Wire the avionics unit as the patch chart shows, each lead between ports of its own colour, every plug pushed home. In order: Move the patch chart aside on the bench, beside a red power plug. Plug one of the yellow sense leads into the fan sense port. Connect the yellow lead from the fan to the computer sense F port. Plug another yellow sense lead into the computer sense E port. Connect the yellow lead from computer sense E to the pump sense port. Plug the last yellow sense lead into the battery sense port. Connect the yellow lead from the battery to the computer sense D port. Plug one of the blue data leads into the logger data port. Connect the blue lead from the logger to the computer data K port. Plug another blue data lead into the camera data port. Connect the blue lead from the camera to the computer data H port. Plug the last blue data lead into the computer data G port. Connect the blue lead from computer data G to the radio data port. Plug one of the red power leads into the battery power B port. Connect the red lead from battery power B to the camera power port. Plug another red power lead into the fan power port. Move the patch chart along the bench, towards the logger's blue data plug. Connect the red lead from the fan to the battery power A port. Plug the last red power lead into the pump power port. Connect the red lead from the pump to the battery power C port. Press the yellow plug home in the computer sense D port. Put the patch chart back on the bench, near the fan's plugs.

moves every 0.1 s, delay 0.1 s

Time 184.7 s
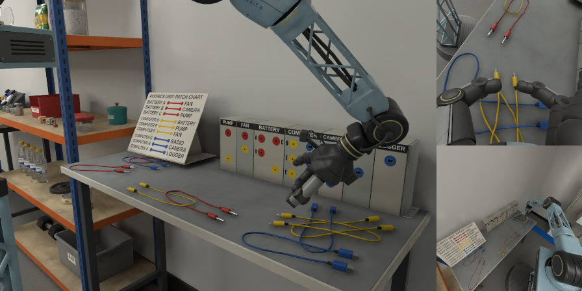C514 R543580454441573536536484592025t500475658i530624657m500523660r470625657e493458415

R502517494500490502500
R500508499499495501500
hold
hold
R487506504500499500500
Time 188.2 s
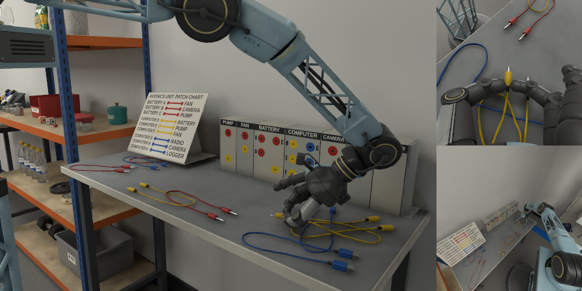C514 R537592453434571526520484597006t500482658i530604672m500512661r470604672e493470422

Ri500494503
hold
hold
hold
hold
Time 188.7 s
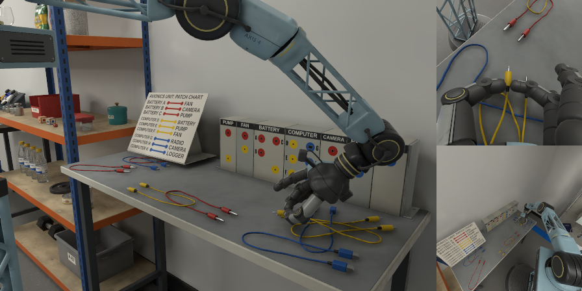C514 R538590452434571526520484597006t500482658i530594677m500512661r470594676e493470422

hold
R502485499
R504470498
R506457497500501500500t500511493i500501499m500482488
R505453496500502500500t500511494i500500499m500483489
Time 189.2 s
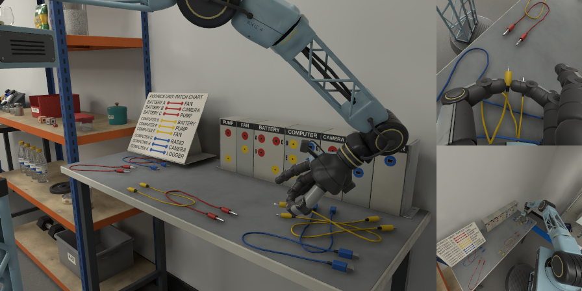C514 R539582452435571526521484597006t500482658i530594677m500512661r470594676e493464421

R506450496500503500500m500482489
R506450496500504500500t500513492i500501500m500479486e496459484
R506451496499506497500t500515490m500476483e494454478
R506451496498507493500t500518488m500472479r500501500e490443476
R507452495497509490500t500520487m500470477e487436481
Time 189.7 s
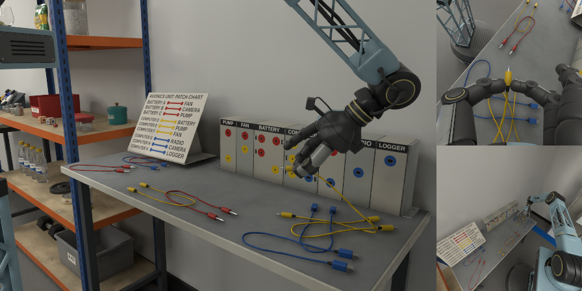C514 R543557450439574530527484595006t500482658i530595676m500512661r470594676e492442413

R507455496497509488500t500521486m500468475
R509455495496510487500
R510453494495512487500r500499500
R511452493494513487500
R512453493494514487500
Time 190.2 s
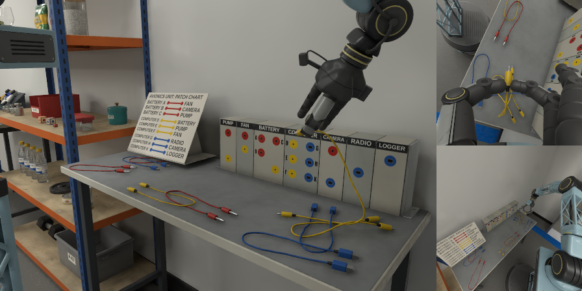C514 R548534447463587532541484590006t500483658i530595677m500512661r470594676e483408406

R514455492495514490500
R516455490497515494500
R519456489499515497500
R520456490500516499500
R520456490500516500500
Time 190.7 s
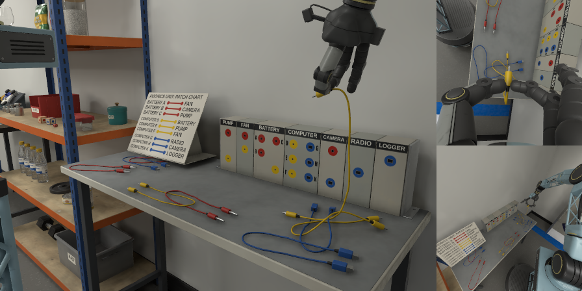C514 R557510443483593533562484577006t500483658i530595677m500512661r470594676e471386406

R520455489500518500500
R520457489500519500500
R520458489500519500500
R519460490501519500500
R519460490501519500500e491489499
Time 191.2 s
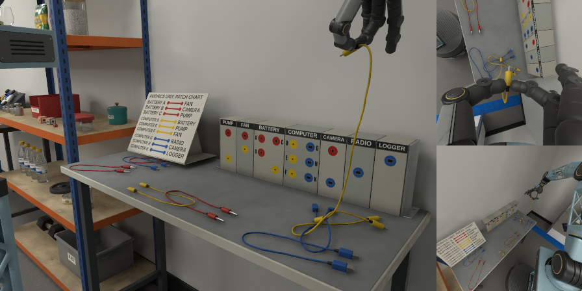C514 R568488437495593537583484553006t500483658i530595677m500512661r470594676e466377407

R517463490500519500500
R516466491500518500500
R512476495500513500500
R505490498500506500500
R501498499
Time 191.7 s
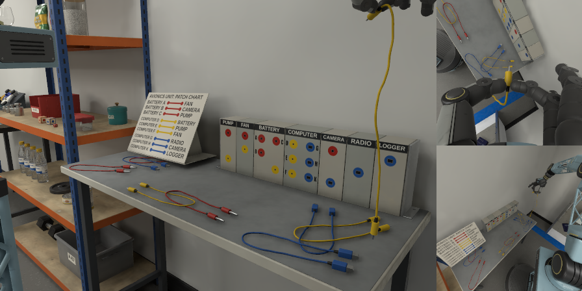C514 R575472433505593537595484527006t500483658i530595677m500512661r470594676e462372409

Rt500519487i500499500m500470477
Rt500516489i500496501m500474481r500496502
Rt500513492i500494502m500479486r500493503
Rt500510494m500484490r500495502
Ri500500501r500500499
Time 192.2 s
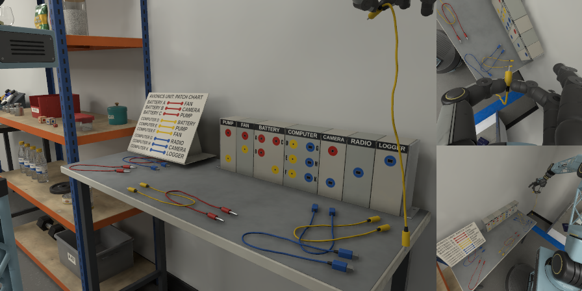C514 R576472433505593537595484526006t500483658i530590678m500512661r470590678e462372409

Ri500503499r500504499
hold
Ri500503498r500503499
hold
hold
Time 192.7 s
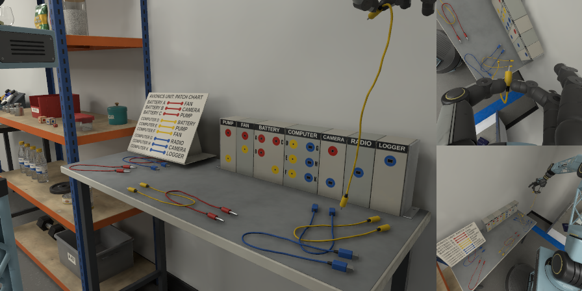C514 R576472433505593537595484526006t500483658i530593677m500512661r470593677e462372409

hold
hold
hold
hold
hold
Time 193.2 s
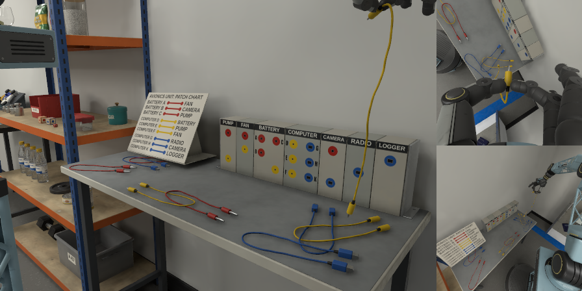C514 R576472433505593537595484526006t500483658i530594676m500512661r470594677e461372409

hold
hold
hold
hold
hold
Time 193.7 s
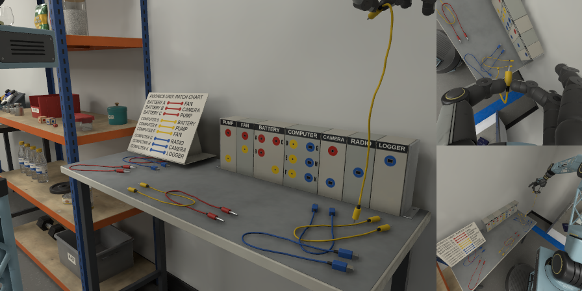C514 R576472433505593537595484526006t500483658i530594676m500512661r470594677e461372409

hold
hold
hold
hold
hold
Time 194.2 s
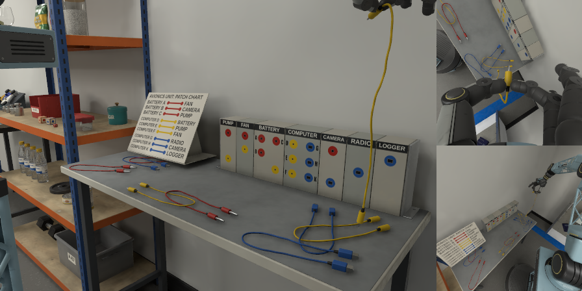C514 R576472433505593537595484526006t500483658i530594676m500512661r470594677e461372409

hold
hold
hold
hold
hold
